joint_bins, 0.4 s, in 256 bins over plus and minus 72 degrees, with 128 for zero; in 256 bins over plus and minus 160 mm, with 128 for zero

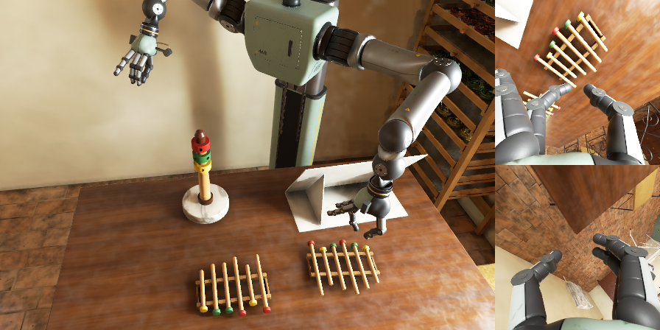R joints 146 58 -124 124 -73 5 135, 538 -294 403, 50 0 -87, 82 32 47, 48, tips 0 -34 145, 23 32 146, 0 31 147, -23 102 129. L joints 124 72 -132 87 -74 9 2, 512 554 205, 12 0 -99, 19 98 3, 18, tips 0 19 145, 23 -100 132, 0 -17 146, -23 -98 133. Torso joints 732. Base. Camera 1223 644 1036, -60 -42 -68, -59 81 2

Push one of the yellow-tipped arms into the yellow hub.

128 128 128 128 128 128 128 96 128 128 128 128 128 128 128 128 128 128 128 128 119 128 129 122 131 129 149 37 128 128 128 128 128 128 128 128 128 128 128 128 128 128 128 128
